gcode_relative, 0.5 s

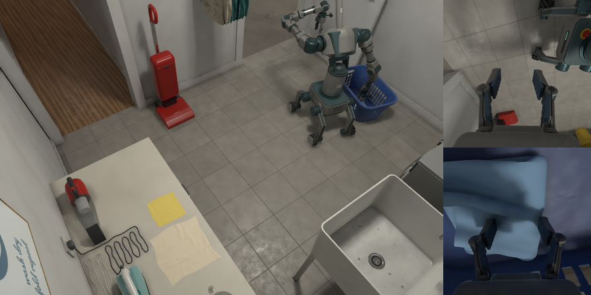R 63 -464 27, 0 0 -100, -97 23 0, 70. L 434 -23 737, -1 -1 -100, -100 0 1, 54. Base. Camera -1664 1550 2310, 57 -19 -80, -31 -95 0

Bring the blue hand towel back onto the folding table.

T1 G91 G1 X13.7 Y-2.8 Z-1.1 A0.1 B0.0 C-0.3 S43.8
